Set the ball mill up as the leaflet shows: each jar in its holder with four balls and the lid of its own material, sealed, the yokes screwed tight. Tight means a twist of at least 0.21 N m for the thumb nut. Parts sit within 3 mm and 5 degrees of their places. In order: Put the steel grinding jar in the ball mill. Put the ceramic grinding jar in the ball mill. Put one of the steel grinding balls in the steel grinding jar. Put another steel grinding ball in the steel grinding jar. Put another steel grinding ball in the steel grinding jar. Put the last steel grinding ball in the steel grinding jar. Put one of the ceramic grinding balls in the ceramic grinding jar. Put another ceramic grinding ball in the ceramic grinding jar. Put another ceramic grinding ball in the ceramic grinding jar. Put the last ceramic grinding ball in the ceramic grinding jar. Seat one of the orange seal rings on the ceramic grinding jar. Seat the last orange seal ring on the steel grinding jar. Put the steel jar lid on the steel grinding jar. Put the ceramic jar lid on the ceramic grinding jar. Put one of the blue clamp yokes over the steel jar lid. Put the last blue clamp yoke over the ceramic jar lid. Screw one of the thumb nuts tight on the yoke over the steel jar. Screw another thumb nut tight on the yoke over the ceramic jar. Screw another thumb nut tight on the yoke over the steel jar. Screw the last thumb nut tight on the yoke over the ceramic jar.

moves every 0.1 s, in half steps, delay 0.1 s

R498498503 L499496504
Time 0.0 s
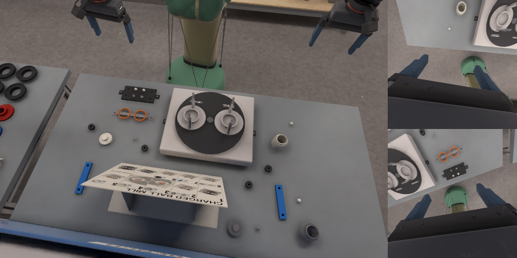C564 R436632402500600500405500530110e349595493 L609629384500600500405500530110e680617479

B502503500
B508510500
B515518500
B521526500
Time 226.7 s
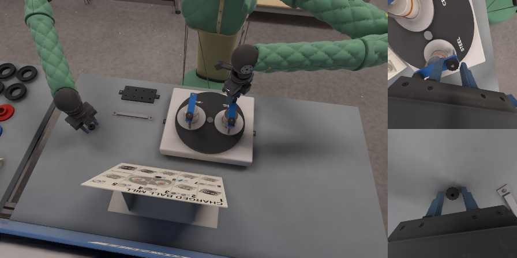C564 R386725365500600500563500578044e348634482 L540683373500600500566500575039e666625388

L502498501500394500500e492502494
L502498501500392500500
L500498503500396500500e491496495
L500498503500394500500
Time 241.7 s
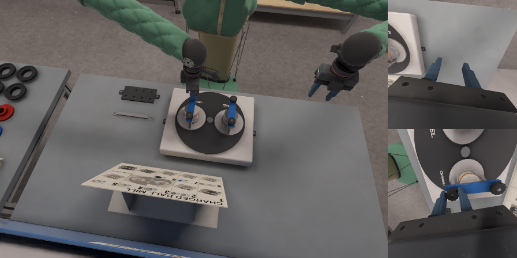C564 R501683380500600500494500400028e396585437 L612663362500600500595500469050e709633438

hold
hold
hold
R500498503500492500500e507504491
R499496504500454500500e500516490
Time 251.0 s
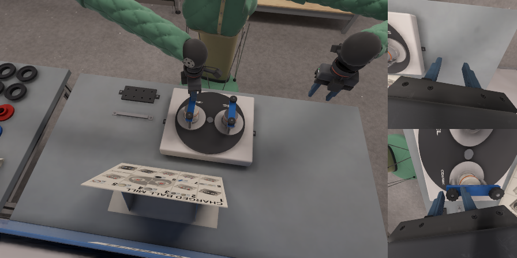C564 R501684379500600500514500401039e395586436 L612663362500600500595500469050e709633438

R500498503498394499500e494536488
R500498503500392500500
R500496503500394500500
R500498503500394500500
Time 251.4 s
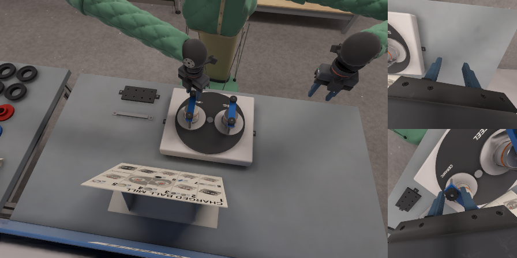C564 R501683379500600500581500442039e392593435 L612663362500600500595500469050e709633438

R498498503500396500500e497530490
R498498503498394499500
R498498503498394499500
R499496502500392500500e499530489
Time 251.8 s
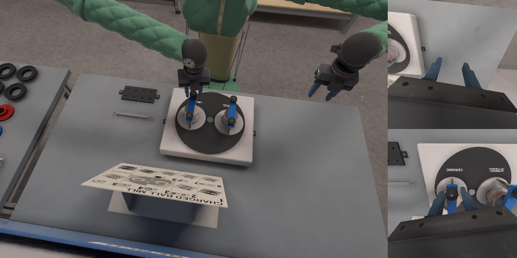C564 R501684380500600500598500518039e390600434 L612663362500600500595500469050e709633438

R499498502500394500500
R500498503498394499500e500526490
R499498504498394499500
R498496503500392500500
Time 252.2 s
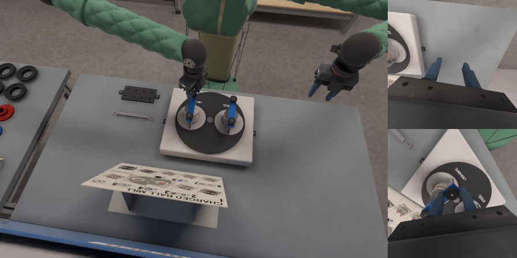C564 R501683379500600500556500583039e389605433 L612663362500600500595500469050e709633438

R499498502500392500500e503528490
R499498502498394499500
R500498503498392499500
R499496504500392500500e505522491
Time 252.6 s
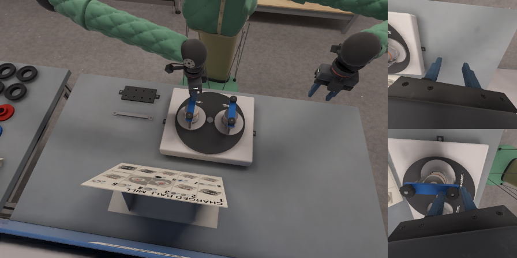C564 R501683379501600500478500598039e387610433 L612663362500600500595500469050e709633438

R498498503499394502500
R499498502500392500500
R499498502500392500500e503522492
R499496502498394499500
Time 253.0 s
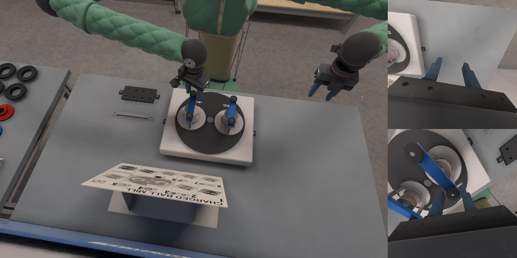C564 R501684379500600500414500552039e387614432 L612663362500600500595500469050e709633438

R499496504500392500500
R499498504500394500500e505520491
R499498502500392500500
R499498502500392500500
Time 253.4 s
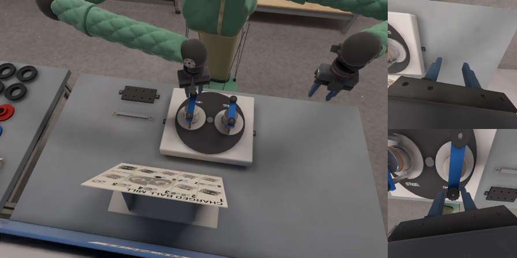C564 R501683379500600500403501474039e386617432 L612663362500600500595500469050e709633438

R499500504498394499500e505518494
R499496502498428499500
hold
R500496503499494502500
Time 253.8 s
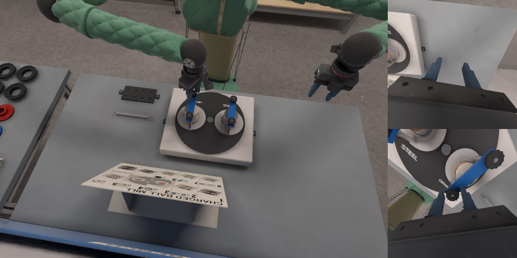C564 R501683379501600500437501423039e386620432 L612663362500600500595500469050e709633438

R499498504
R498498503500500500461
hold
hold
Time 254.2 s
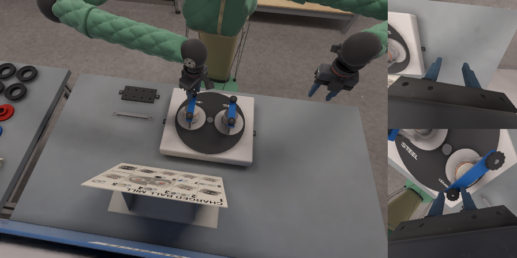C564 R501684379500600500437500422039e386620432 L612663362500600500595500469050e709633438

hold
R500496503500504500500
R500496503500538500500
R500496503500578500500
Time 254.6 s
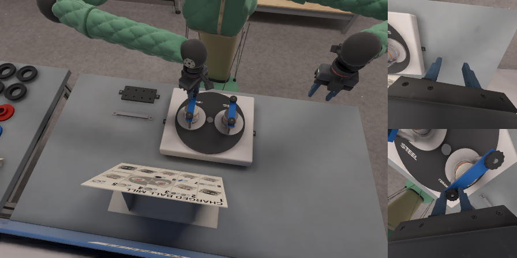C564 R501684379500600500434500425028e386620432 L612663362500600500595500469050e709633438

R500496503500602500500e508492496
R500496503500608500500
R500496503500608500500
R502496504500608500500e507488495
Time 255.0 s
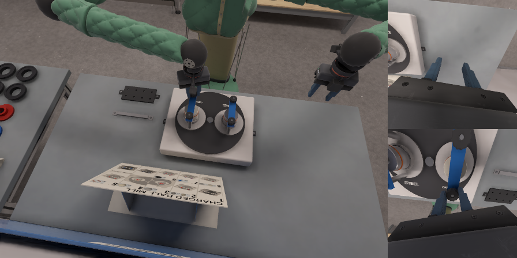C564 R501684379500600500400500490028e386617432 L612663362500600500595500469050e709634438

R502496504500608500500
R502496504500606500500e508488496
R502496504500606500500
R502496504500608500500
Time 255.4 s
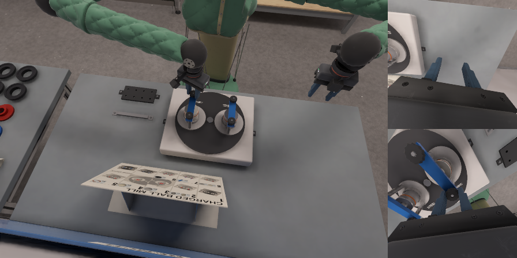C564 R501684379500600500424500565028e387614433 L612664362500600500595500469050e709634438

R502496501498608499500e508486496
R502496501498606499500
R500496503500606500500e509484495
R500496503500606500500
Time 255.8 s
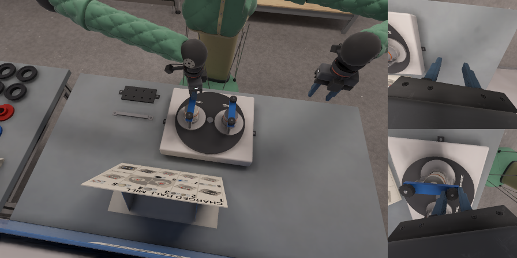C564 R501684380500600500495500600027e388610433 L612663362500600500595500469050e709634438

R500496503500608500500e511484496
R500496503500608500500
R500496503500608500500
R500496503500608500500e514480495
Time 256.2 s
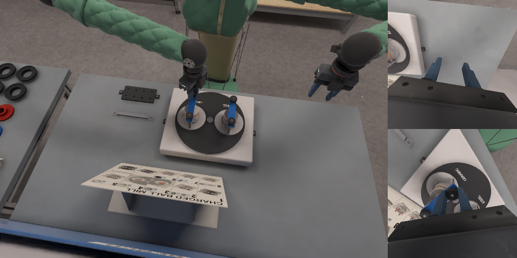C564 R501684379500600500569500573027e389606434 L612663362500600500595500469050e709633438

R500496503500608500500
R500496503500608500500
R500496503500606500500e515478494
R500496503500606500500
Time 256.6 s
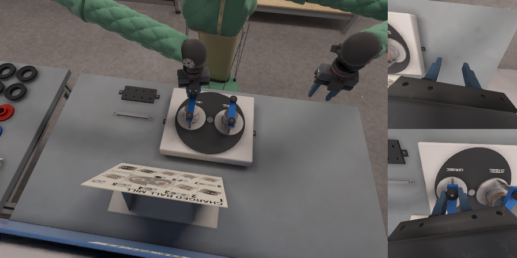C564 R501684379500600500600500501027e390601434 L612663362500600500595500469050e709633438

R502496504500608500500
R502496504500606500500e518478496
R502496504500606500500
R502496504500608500500
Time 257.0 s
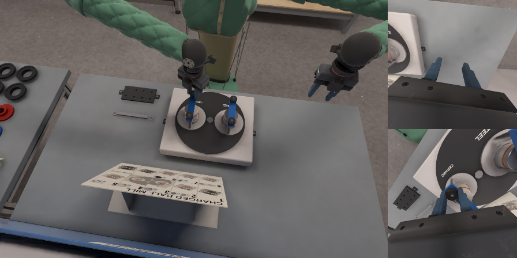C564 R501684379500600500569500428027e392594435 L612663362500600500595500469050e710633438

R500496503500606500500e521474496
R502496501500606500500
R502494501500570500500
R502494501500528500500
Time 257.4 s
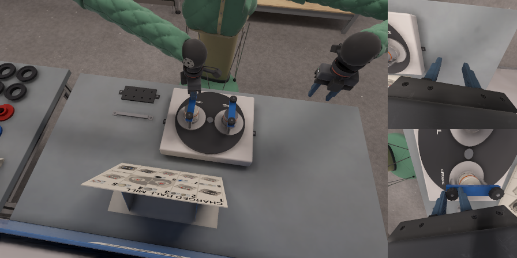C564 R501684380500600500500500400027e395587436 L612663362500600500595500469050e710633438

hold
hold
R499498502500500500500
hold
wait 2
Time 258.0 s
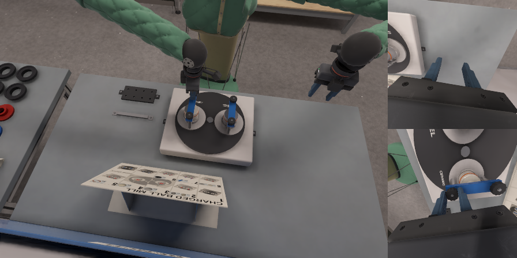C564 R501684380500600500493500400027e395586436 L612663362500600500595500469050e710633438

R499498502500500500500
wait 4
R498498503500500500512
hold
hold
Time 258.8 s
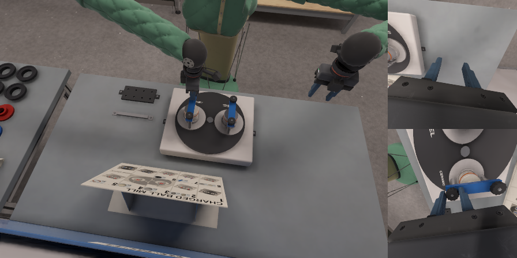C564 R501684380500600500493500400039e395586436 L612663362500600500595500469050e709633438

hold
R500496503500480500500
R502494501501440498500
R502496501500410500500
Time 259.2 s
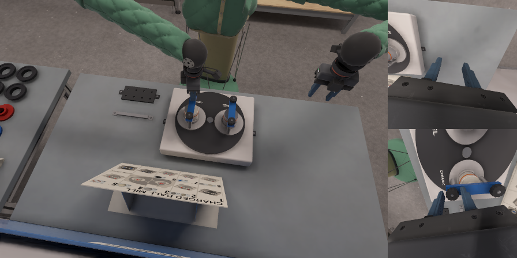C564 R501684380500600500505500400039e395587436 L612663362500600500595500469050e709633438

R500498503498398499500e494536488
R500498503498396499500
R498496503500392500500
R498496503500394500500
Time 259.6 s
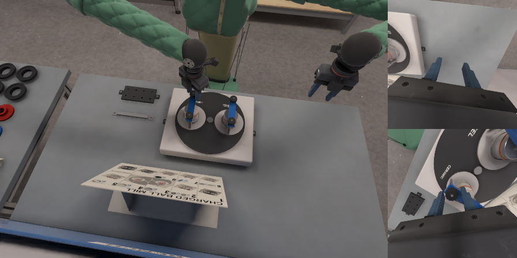C564 R501684379500600500573500432039e392593435 L612663362500600500595500469050e709633438

R498498503500394500500e499530489
R500498503498392499500
R500498503498392499500
R499498502500392500500e500530490
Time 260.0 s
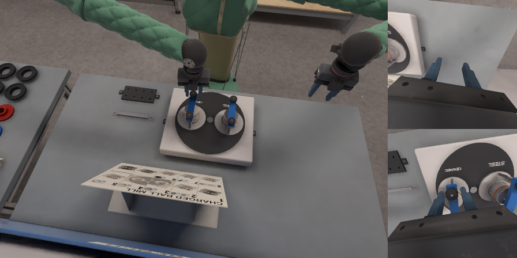C564 R501683380501600500600499505039e390600434 L612663362500600500595500469050e709633438

R499498502499392502500
R500496503498392499500
R499496504498394499500e499528492
R498498503500394500500
